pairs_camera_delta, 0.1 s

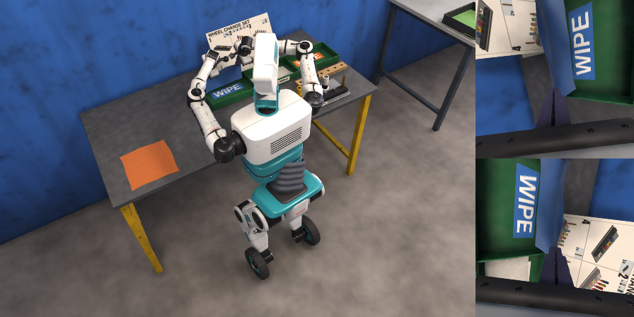R 1 -556 2196, -18 16 97, -42 -91 7, 3. L -175 -473 2157, -18 17 97, 42 90 -8, 3. Base. Camera 2264, -8 -65 -76

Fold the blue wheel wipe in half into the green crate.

R: position x=+2 y=+7 z=+8 grip=-2 | L: position x=+2 y=+6 z=+7 rotation rx=+0.2 ry=-0.2 rz=+0.3 grip=+1 | base forward=+0 left=+0 turn_left=+0.0
